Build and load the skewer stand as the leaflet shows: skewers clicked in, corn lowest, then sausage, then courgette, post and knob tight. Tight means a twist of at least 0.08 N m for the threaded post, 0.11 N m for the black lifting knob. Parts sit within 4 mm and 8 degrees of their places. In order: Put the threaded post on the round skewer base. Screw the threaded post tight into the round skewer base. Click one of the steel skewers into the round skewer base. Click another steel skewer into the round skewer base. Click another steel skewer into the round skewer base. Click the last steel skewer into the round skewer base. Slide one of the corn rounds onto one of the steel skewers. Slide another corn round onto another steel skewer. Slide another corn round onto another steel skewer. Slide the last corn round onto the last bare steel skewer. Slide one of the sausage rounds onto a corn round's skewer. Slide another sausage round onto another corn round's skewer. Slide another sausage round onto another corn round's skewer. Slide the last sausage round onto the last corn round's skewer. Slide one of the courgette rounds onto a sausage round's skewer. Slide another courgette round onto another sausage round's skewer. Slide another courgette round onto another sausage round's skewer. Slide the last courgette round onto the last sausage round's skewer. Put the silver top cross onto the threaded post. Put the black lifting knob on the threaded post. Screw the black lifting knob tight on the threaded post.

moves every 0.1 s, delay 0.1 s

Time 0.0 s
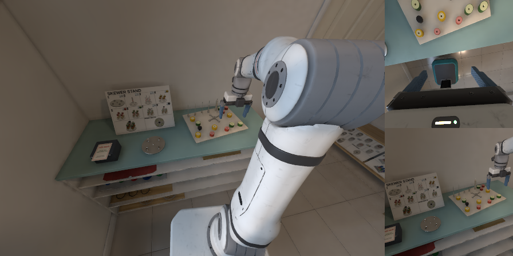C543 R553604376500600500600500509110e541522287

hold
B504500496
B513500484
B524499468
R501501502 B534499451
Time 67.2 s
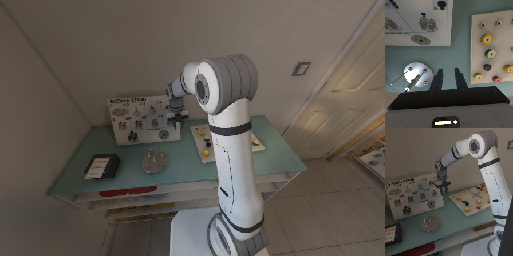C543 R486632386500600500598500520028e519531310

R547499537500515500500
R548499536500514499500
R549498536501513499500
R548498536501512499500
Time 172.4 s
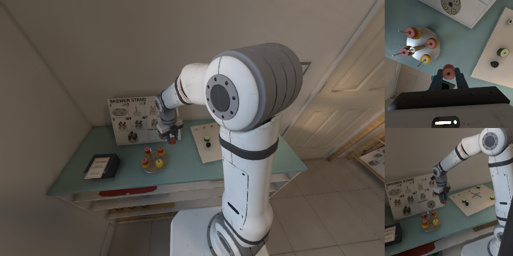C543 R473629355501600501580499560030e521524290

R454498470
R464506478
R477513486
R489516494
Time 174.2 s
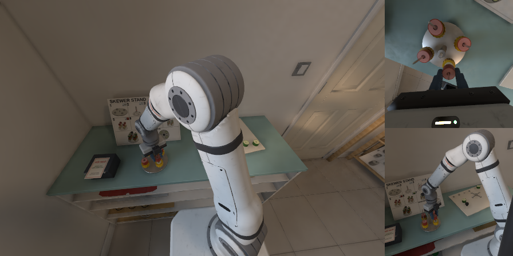C543 R458651344500600500580500560030e507529297

R500514500
R500510500
R500505500
hold
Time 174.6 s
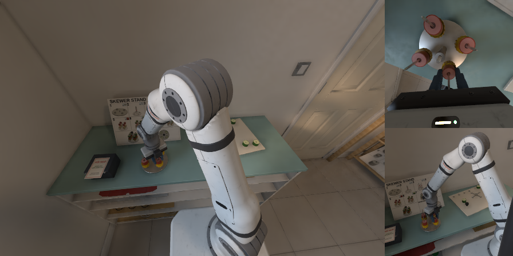C543 R458655345500600500580500560030e504531299

hold
R500500500
hold
hold
R500500500
R500500500500500500514
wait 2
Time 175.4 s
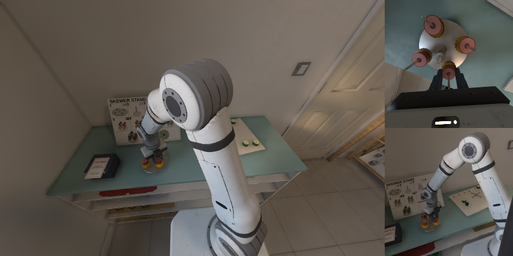C543 R458655345500600500580500560032e505531299

hold
R500500500
hold
R500496500
R501487499
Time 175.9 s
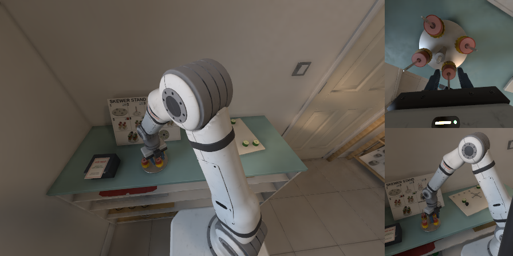C543 R458655345500600500580500560044e505530298

R501475499
R501461500500501500500
R504455503500503500518
R512461508500506500500
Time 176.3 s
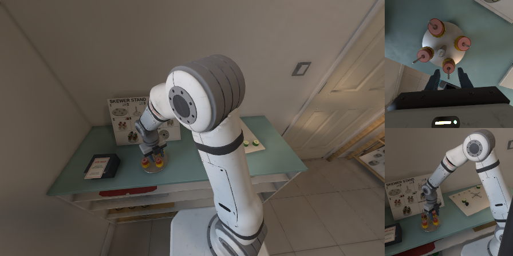C543 R458646344500600500581500559044e509528294

R523475515500510500500
R534491524499514500500
R543502531499517500500
R547508534500519499500
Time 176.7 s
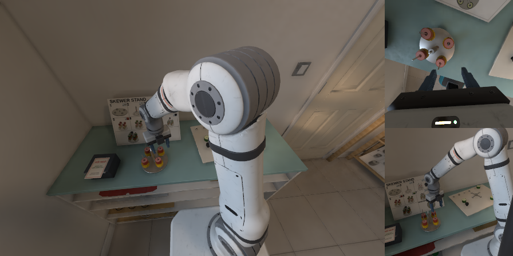C543 R469635352499600500589501546062e518525293

R548509535501520499500
R548508534500520499500
R548508535500520500500
R548508536501519500500
